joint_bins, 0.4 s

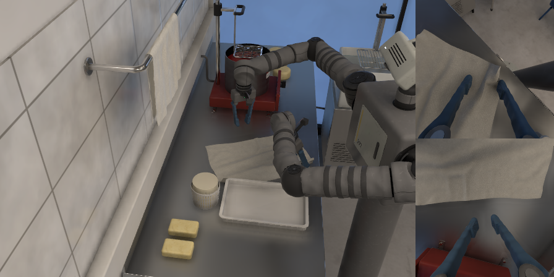R joints 68 87 -74 108 -125 102 -115, 410 -519 75, 0 0 -100, 97 23 0, 32. L joints 72 -20 -95 82 -110 88 -84, 213 -286 21, -41 -17 -90, -39 92 0, 63. Camera 731 1034 1168, -9 -80 -60, -99 12 -2

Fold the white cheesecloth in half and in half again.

128 128 128 128 128 128 128 66 127 132 127 136 126 127 133 172
